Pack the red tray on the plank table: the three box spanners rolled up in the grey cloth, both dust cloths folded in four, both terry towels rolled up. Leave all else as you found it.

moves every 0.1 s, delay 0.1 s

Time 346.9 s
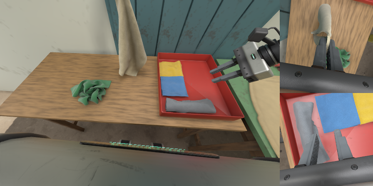C558 R572569313452585520510483598030e629524236 L481517360525597498493500400004e432497308 E505558

R492499503500501504500 L500498497503506500500
R484499505500502508500 L500496494507513500500
R481499506500503509500 L500495493508516500500
R481499506500503509505 L500496493508516500500
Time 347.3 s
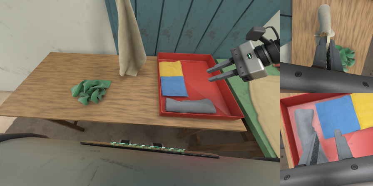C558 R568569314446582521514484598030e629524237 L481516358525597501481506402004e430498308 E505558

R481499506500502509500 L501496493507516500500
R482499506501502509497 L500496493507516499500
R482498506501502510500e499499506 L500495492507516499500
R481498506500502510500e500499507 L500496492507516500500
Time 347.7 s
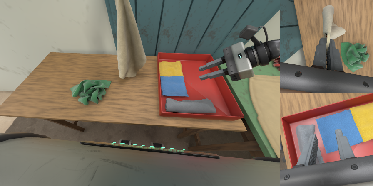C558 R560569317437574523519486597032e629524240 L481514355527596505459516410004e425498307 E505558

R481499507500503509500e500500508 L501496492508516500500
R482499507500503509500e500503507 L501496493508516500500
R482497506500502509500e499502507 L501495493507516500500
R482498506500502509500e499502508 L500495493507516500500
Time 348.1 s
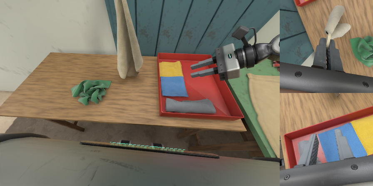C558 R553568320429565526524488596032e628525243 L481513352528596510441525423004e421499306 E505558

R482498507501503509505 L501496493507516500500
R482498506501503510500 L500496492507516500500
R482498506500502510500 L501496492507516500500
R482498506500502509500 L501495492508515500500
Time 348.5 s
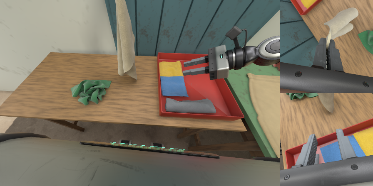C558 R544567323421553529529492595037e627526247 L482510349531594513424533445004e418500305 E505558

R482498507500503509500 L501496493508515500500e491500496
R482498506501503509500 L500495493507516499500
R483498506501502509503 L501495492507516500500
R482498506500502509500 L501496492507516500500
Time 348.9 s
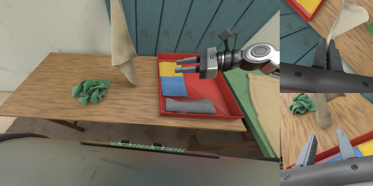C558 R537567325415542532534496594037e626529251 L482509346535592516413538468004e415500304 E505558

R483498507500503509500 L501496492508516500500
R484498506501503509496 L501496493507515499500
R490499504 L501497495504509500500
R496499501500500502500
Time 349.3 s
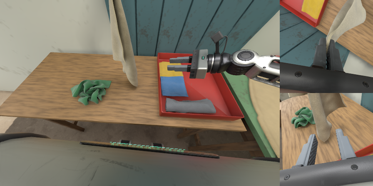C558 R529566328412531535537500593036e624533255 L482507343539590518409541492004e413502303 E505558

R500499500 L500499500500501500500
hold
hold
hold
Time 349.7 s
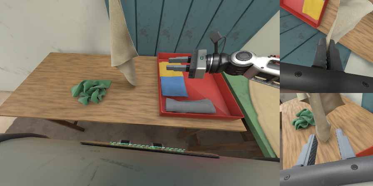C558 R529566328412531535537500593036e624534255 L482507342539590517409541493004e413502303 E505558

hold
hold
hold
hold
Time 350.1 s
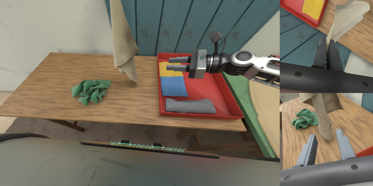C558 R529566328412531535537500593036e624534255 L482507342539590517409541493004e413502303 E505558

hold
hold
hold
hold
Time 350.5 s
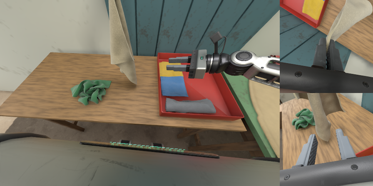C558 R529566328412531535537500593036e624534255 L482507342539590517409541493004e413502303 E505558

hold
hold
hold
hold
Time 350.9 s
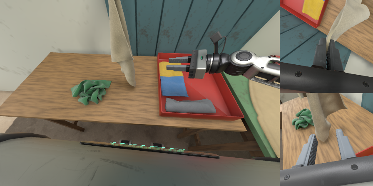C558 R529566328412531535537500593036e624534255 L482507342539590517409541493004e413502303 E505558

hold
hold
hold
hold
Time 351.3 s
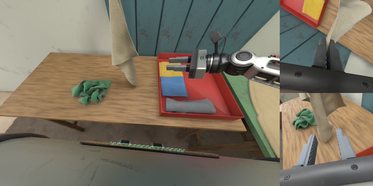C558 R529566328412531535537500593036e624534255 L482507342539590517409541493004e413502303 E505558

hold
hold
hold
hold
